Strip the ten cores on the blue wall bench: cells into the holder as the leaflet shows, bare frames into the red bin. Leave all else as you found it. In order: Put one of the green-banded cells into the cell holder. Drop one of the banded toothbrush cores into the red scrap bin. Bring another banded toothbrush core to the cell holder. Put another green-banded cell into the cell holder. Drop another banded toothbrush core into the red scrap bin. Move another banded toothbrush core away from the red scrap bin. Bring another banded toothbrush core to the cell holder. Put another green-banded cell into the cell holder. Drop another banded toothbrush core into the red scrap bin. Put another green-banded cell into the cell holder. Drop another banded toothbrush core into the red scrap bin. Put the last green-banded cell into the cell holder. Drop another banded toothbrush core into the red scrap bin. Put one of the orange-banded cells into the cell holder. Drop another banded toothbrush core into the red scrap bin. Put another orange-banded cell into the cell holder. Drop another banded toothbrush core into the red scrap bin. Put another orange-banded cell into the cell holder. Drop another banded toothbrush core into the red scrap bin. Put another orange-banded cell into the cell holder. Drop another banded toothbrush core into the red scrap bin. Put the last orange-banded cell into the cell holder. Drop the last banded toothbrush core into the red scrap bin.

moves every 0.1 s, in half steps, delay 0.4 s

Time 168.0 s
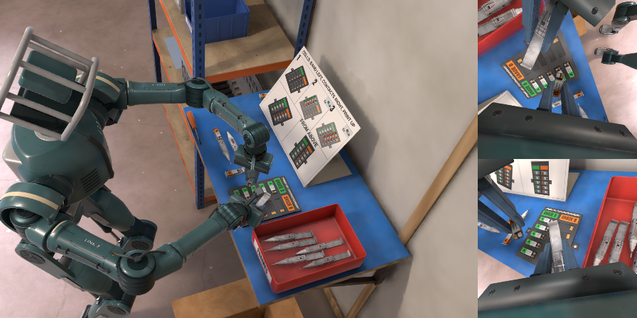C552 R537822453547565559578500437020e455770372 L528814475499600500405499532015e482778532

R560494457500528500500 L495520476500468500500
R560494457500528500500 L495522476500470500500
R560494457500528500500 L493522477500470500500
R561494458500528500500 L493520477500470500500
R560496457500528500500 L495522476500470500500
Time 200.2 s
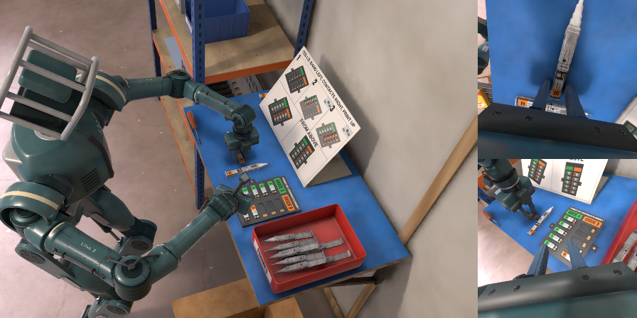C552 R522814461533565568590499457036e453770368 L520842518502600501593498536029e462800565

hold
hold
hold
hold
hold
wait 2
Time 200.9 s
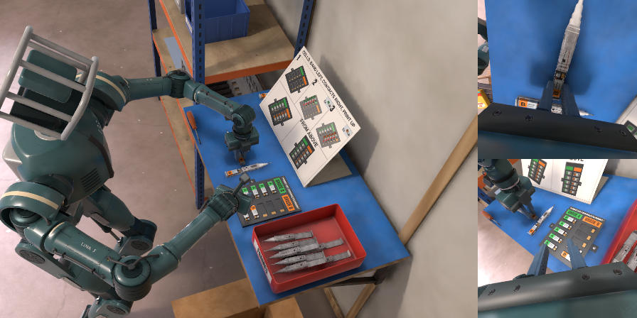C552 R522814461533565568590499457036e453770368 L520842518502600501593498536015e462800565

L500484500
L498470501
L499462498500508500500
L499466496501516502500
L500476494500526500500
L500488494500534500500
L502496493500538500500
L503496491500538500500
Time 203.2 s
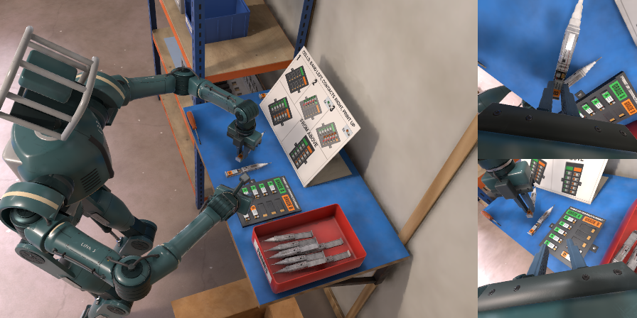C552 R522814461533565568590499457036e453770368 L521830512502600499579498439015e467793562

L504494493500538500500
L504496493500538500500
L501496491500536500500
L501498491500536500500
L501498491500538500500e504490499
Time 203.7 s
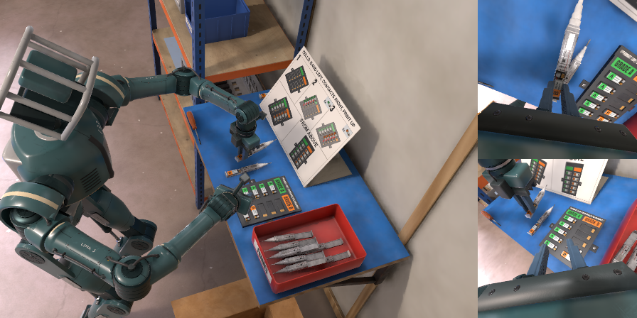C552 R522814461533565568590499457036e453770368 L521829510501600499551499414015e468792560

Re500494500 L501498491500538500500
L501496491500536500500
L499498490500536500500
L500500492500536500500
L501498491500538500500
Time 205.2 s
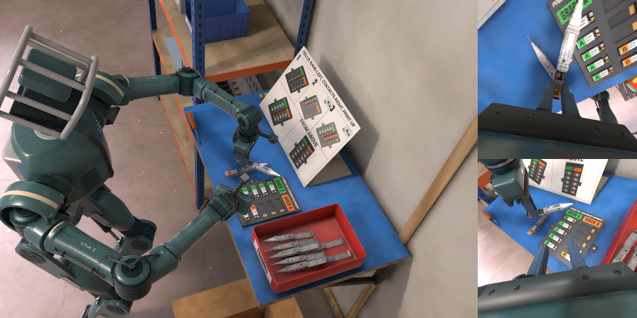C552 R522814461533565568590499457036e453770368 L523827504499600499451499413015e472788556

L501496491499538498500
L501496491500538500500
L503498489500536500500
R502500501 L505498484500536500500
L508494479500538500500
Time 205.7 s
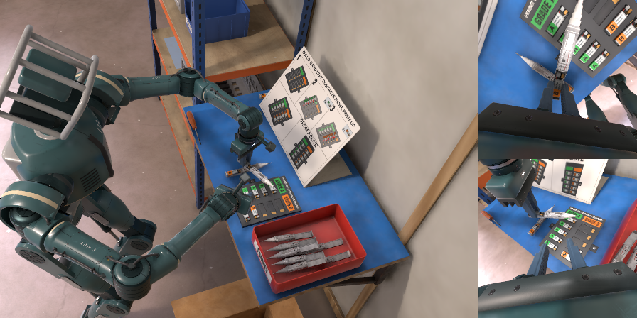C552 R522814461533565568590499457036e453770368 L523826502499600499426499432015e473787554

R503502503 L510492478500538500500
L512494478500536500500
R501502502 L512494478500536500500
R499502502 L510494478500538500500
R499502504 L511494480499538498500
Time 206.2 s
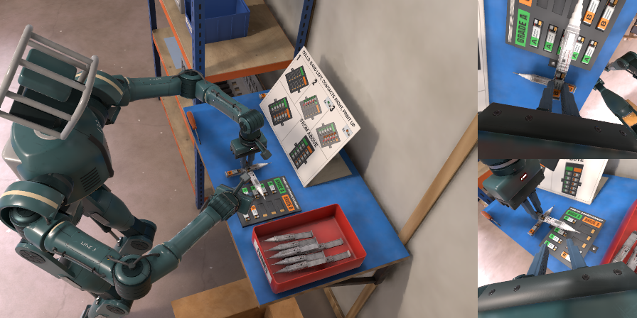C552 R523814461533565568590499457036e453770369 L525825498499600499407498462015e475786551

R499502504 L511494482499536498500
R501502504 L511494480500536500500
L510494478500536500500
R501502502 L509494476500538500500
R501502504500500500503 L510494478500536500500
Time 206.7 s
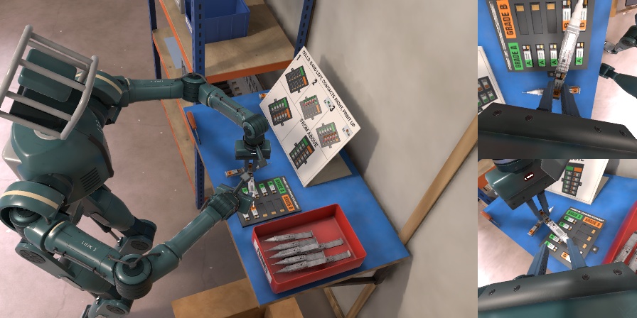C552 R523814462533565568590499457036e454770369 L528824492499600499400499500015e478784544

R504508507 L508496477500534500500
R509516514500500500495 L503496474500528500500
R516528531 L495494470500516500500
R522538544500500500497 L488492468
R521538542 L487494472
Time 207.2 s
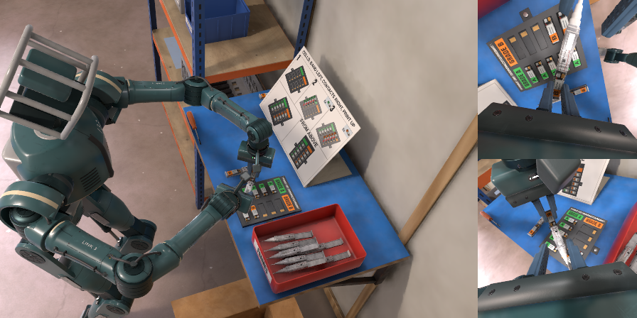C552 R523815463533565568590499457039e454770370 L531822486498600500406498533015e480782538

R515532529500500500500 L491496478e502492493
R509516514 L495496489
hold
hold
L500500500
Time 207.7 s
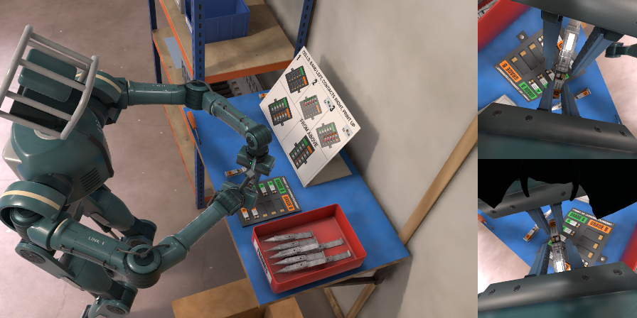C552 R528823471532565568591500457032e459776380 L529821478498600500410498543015e481781534

hold
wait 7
R496502499
R494502500500500500468
R494500500 L500500500
hold
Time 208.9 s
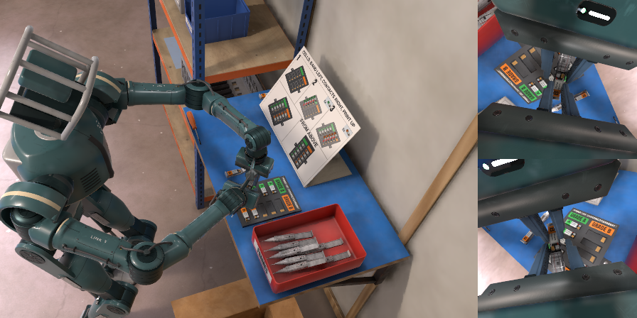C552 R528824472532565568590500457032e459777381 L529820477498600500410498543015e482781534

hold
hold
hold
hold
L502496501
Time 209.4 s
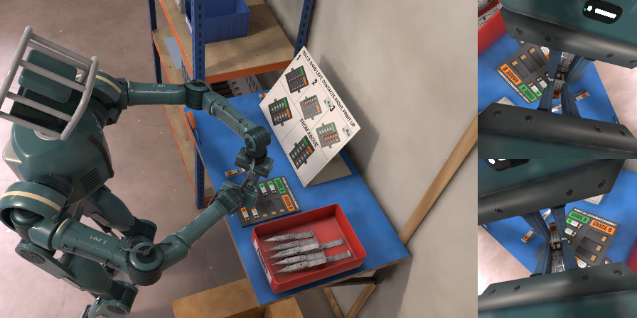C552 R527824472533565568590500457020e459777380 L529820477498600500410498543015e482781534

L502492501
L502488499
L502486499
L501484498
L501482498
L501482498
L499488498
L499492498
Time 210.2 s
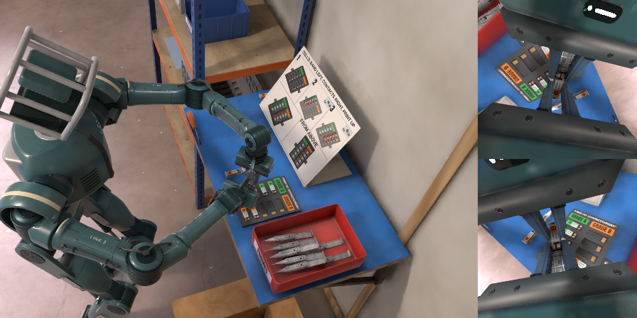C552 R527823473533564569590500457020e458776380 L529819477498600501410498543015e482780533

L500492500
L500494500
L500496500
hold
hold
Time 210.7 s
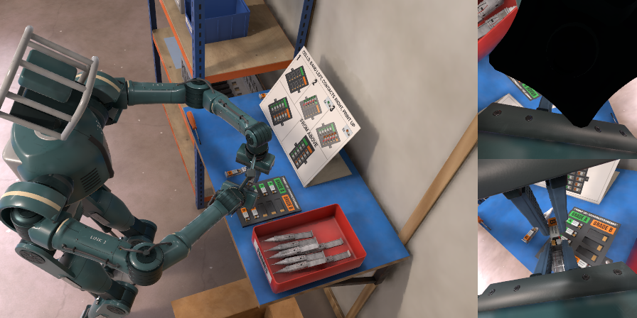C552 R527825472532565568590500457020e459777380 L529815477498600500409498542015e482778533

hold
R505496484500504500500 L498496501
R512494465500510500500 L498494501
R518492442500516500500 L500490500
R523490430500522500500e484474461 L501490498e499498498
R537490430500526500500e489472472 L506500492500488500500e501498491
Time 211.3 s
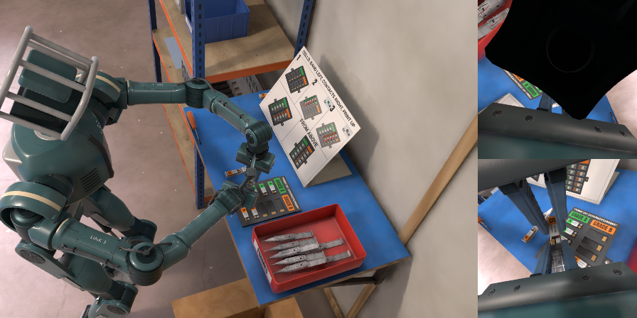C552 R528824471533565568590500456020e458776380 L529814477498600500410498543015e482778533

R551494441500528500500e495478489 L511512488500476500500
R561498446500530500500 L514520485500468500500
R566498448500530500500 L516522483500466500500
R567498446500530500500 L515524481500466500500
R571496445500530500500 L517522480499466498500
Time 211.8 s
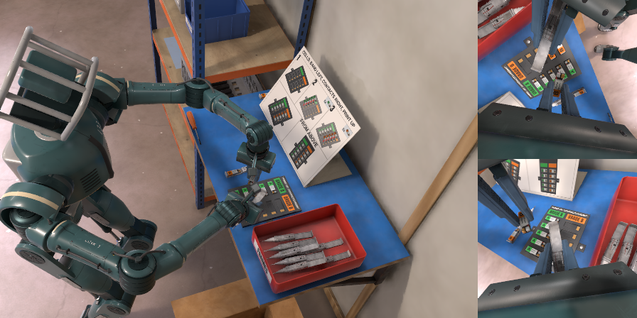C552 R534822456545565561581500441020e456772373 L530814476498600500407498537015e482777532

R571496445498530499500 L515522481499466498500
R569496445498530499500 L516522483500466500500
R569496445500532500500 L516524483500466500500
R567498446500532500500 L513522481500466500500
R568496448500530500500 L513522481500466500500
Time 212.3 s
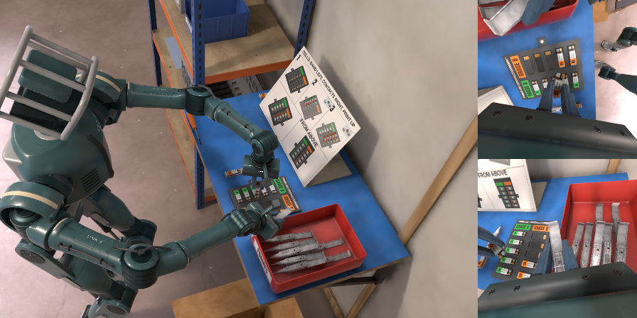C552 R554822440561565545560500420020e458770377 L534820471499600499400499503015e483779524

R564498449499530498500 L514524483500468500500
R546524465500526500500 L512540490500478500500
R526548484500520500500 L508554498499488498500
R513556496500512500500 L504552499
R508546498498508499500 L502538499
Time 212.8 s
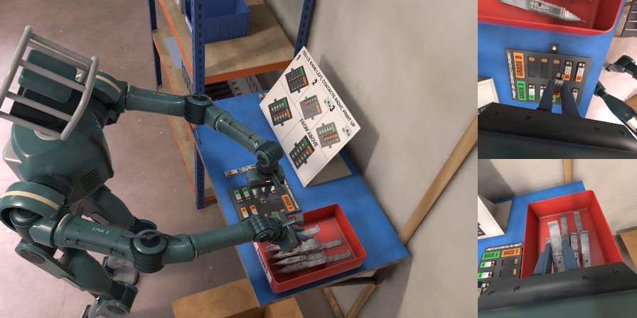C552 R572821426571565527535500406020e461773390 L538826466498600499404498472015e483781516

R503526497 L502518499
R500510500500502500500
L500500500
hold
hold
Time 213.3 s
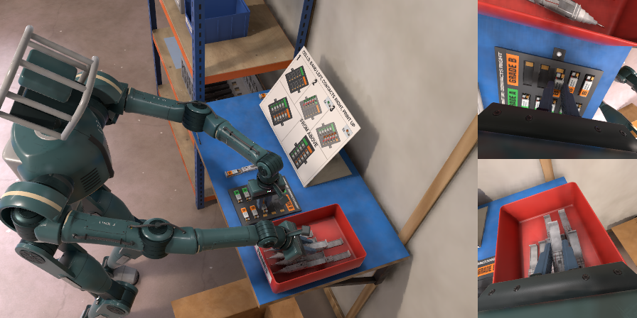C552 R576831423573565518524499403020e462781400 L539837465499600499406499467015e482786514

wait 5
R500500500500500500514
R500500500500500500510 L500502500501498502500
L499504498
R500500500 L501506496
L501508498
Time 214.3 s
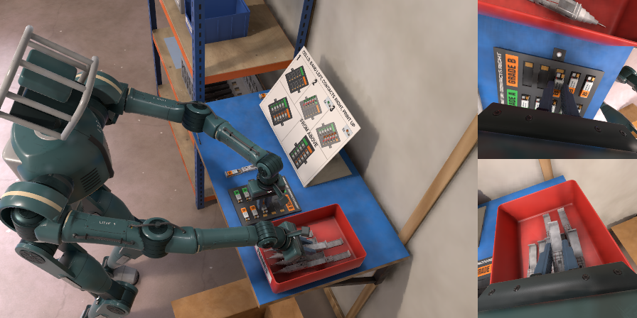C552 R576832423574565518524500403020e462782401 L539837465499600499406499467015e482786514

L500508500
L498506501
L500506500
L500508500
L498508499
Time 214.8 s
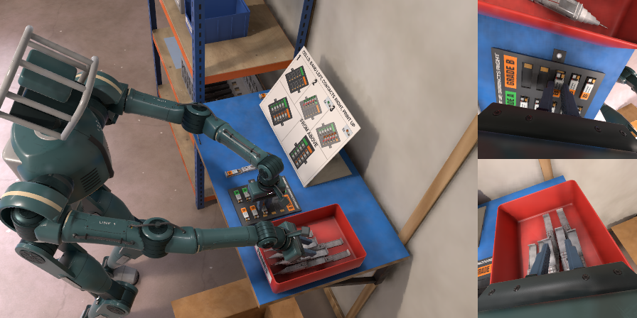C552 R576832423574565518524500403030e462782401 L539839465498600499406498467015e482787513

L498506499
L498504501
L498504501500500500500
L498506501
L500506500
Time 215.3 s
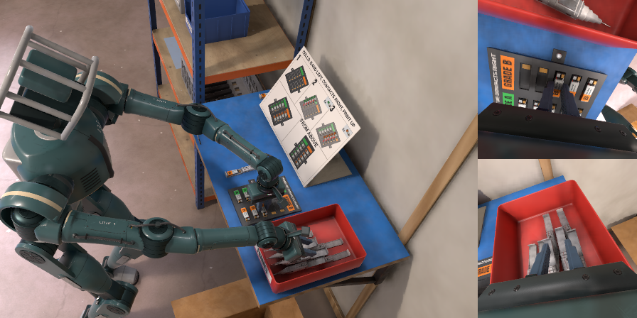C552 R576832423574565518524500403030e462782401 L539840465498600499406498466015e481787513

L499506498
L500500500
hold
hold
hold
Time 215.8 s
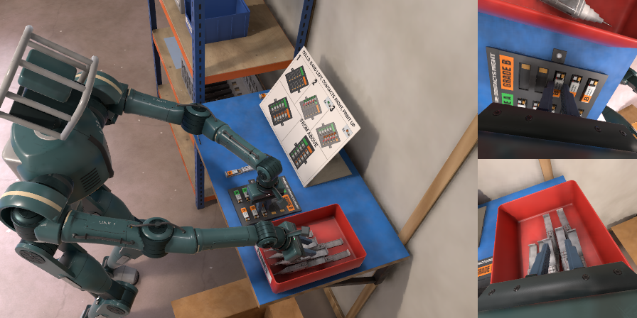C552 R575832423574565518524500403030e462781401 L539841465499600499406498466015e481788513

hold
hold
L500500500500500500514
L500500500500500500505
hold
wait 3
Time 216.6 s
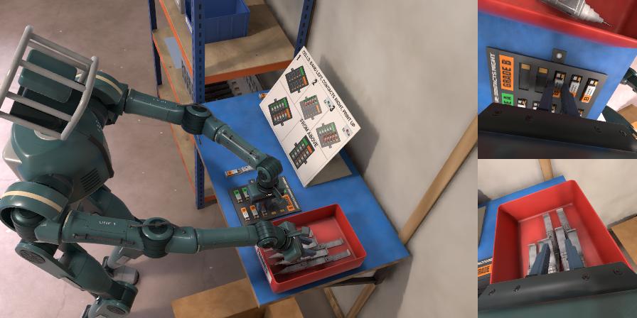C552 R576832423574565518524500403030e462782401 L539841465499600499406498466020e481788513

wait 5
R496484499 L498490499
R491466497 L498478499
R486444490 L498464501
R483440491 L498460507500498500500
R488454493 L493466531499488498500
R494476500 L486478557498478499504
L479488573498472499500
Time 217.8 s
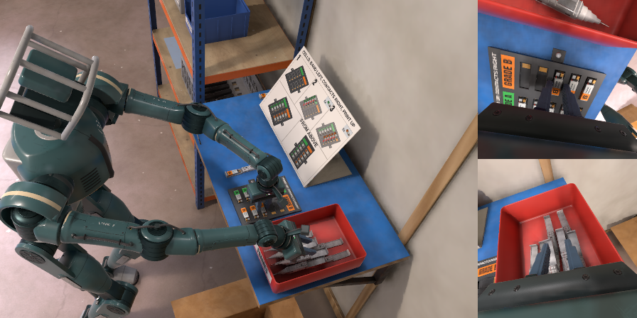C552 R575828423574565518524500403030e462778397 L538839465499600499406498466020e482787513

L476492578497470497500
L474494579497470497500
L475496581496468499500
R500500500 L475496581496468499500e471504584
L477494582498468499500
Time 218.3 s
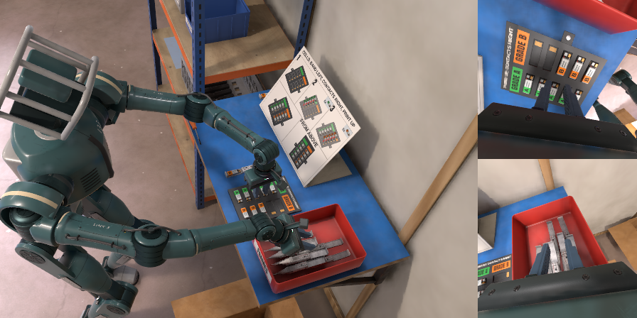C552 R572819422574565518524500403030e461770389 L535831475500600497411499454024e481787527

L477492582497470497500
R497500503500498500500 L479494582497470497500
R485498513500492500500 L489494579497468497500
R470496526500484500505 L499496578497468497500
R456496534500478500500 L504494576498468494500
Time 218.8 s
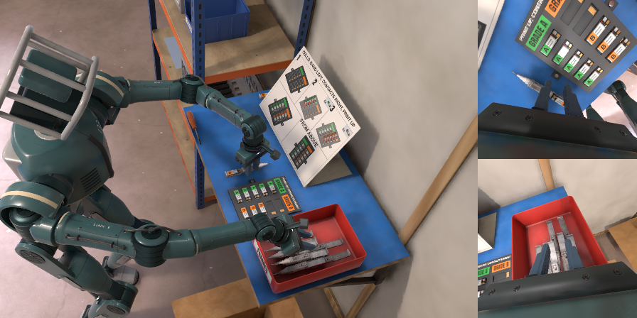C552 R572819421574565518524500403030e461770389 L528829499505600495431500428024e472790555

R446494542500472500500 L508492575498468494500
R441494545500470500500 L511492576500468494500
R441494547500470500500 L513494576500468494504
R441494547500468500500 L511496576500468492500
R441492547501468502503 L511496578500470492500
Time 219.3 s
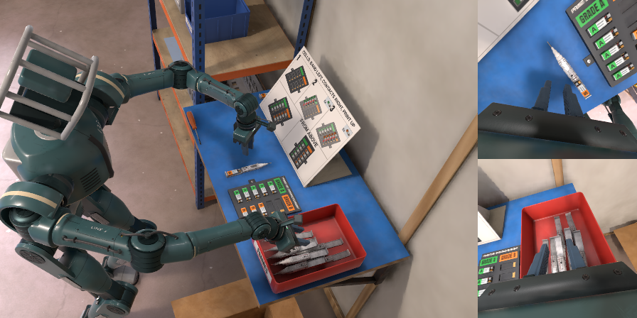C552 R565818427571565527536500407035e459766381 L526828520512599494455500411024e462789569

R439492546501470502500 L511494576500470492497
R438492544502470499500 L513494576498468494500e474484525
R438494542502470499500 L513492576498468494500
R440496543501468502503 L515492577500468492500
R443494547501468502503 L513492578500468492500
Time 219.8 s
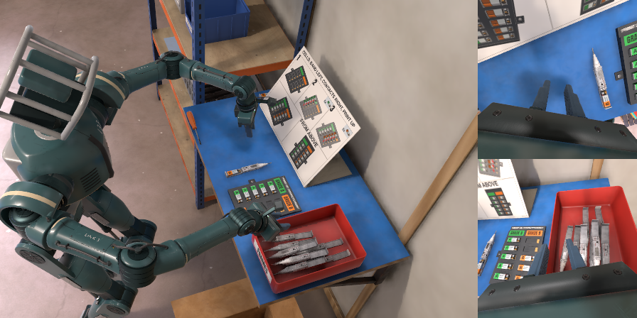C552 R549816440560565546561500421035e455765372 L529826541519598498482502402028e454787578

R443494547500470500500 L511492578500468492500
R445494540500472500500 L512492574500470494504
R447494537500474500500 L513492569500472494500
R457496530500478500500 L510492553500478494497
R470498524501484502503 L507494538499484496500
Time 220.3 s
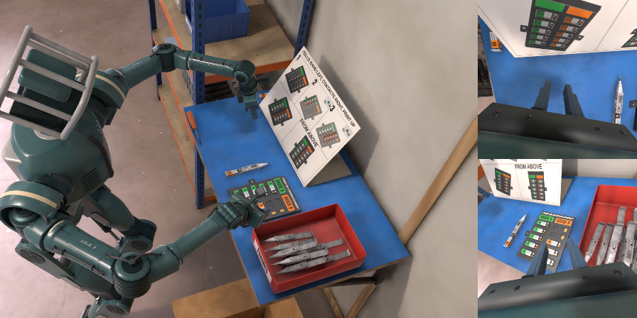C552 R533814452545565561581500441038e453768368 L532824561525597503512500401025e449784582

R485498513501492502500 L504498520
R495500506500498500495
hold
hold
L500500500
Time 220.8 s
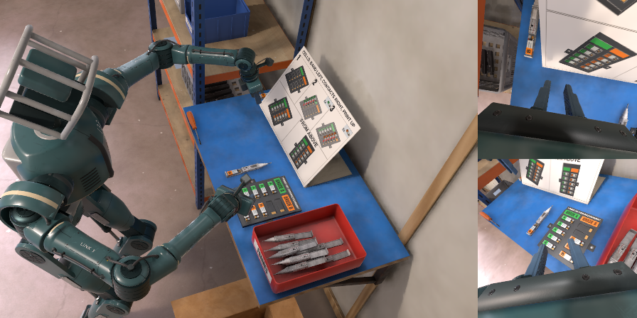C552 R522813460532565569591500457041e453770368 L535822575529595508533498406026e447783583

hold
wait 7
Le503516495
Le505530490
Le507538488
Re500496500 Le508538485
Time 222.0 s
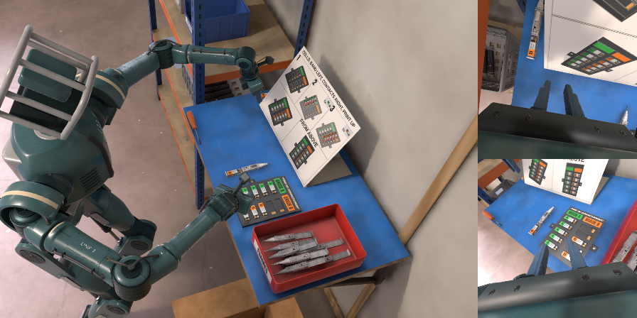C552 R522813461532565569591500458036e453770368 L535822575529595508532499405026e447783583

L500500500e509540481
Le510542478
Le511542474
Le514542471
Le515542466
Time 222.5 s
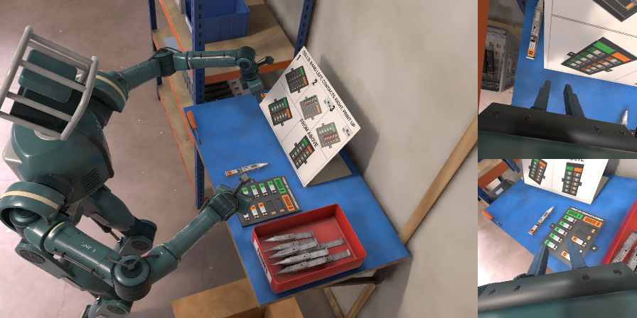C552 R522813460532565569591500458036e453769368 L535822575529595508532498405026e449792580

Le518542463
Le517536459
Le518534457
Le516528462
hold
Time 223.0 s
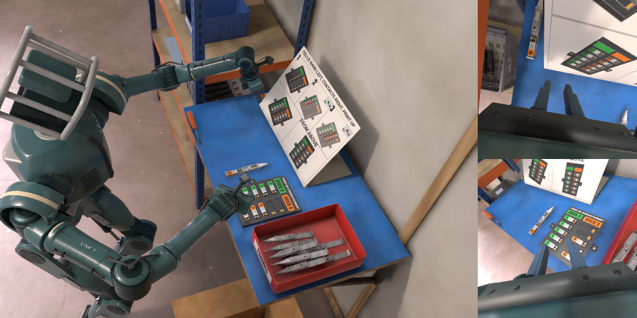C552 R522813461532565569591500458036e453770368 L535822575529595508532498405026e452801574

hold
R500498500
hold
hold
L502502512
